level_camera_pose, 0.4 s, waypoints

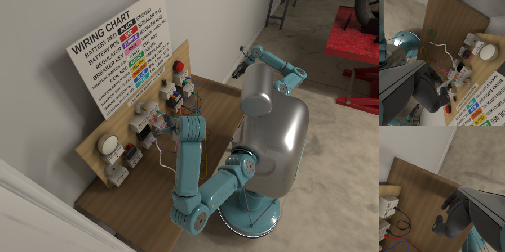R 228 960 1174, -78 41 -48, 17 87 47, 10, tips 17 29 107, 18 65 108, 7 43 74. L -121 597 509, -52 16 84, -17 -98 8, 1, tips 18 -35 106, 19 -57 107, 6 -45 63. Base. Camera 1927, -5 78 62, 100 6 0
R557740544422541452517587547010t500500500i500500500m500500500 L470649377448516584483402508001t500500500i500500500m500500500 B500500500

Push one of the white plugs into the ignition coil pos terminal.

Rt501500500m500500499 L454647375418519554475403495000t501493497i501507496
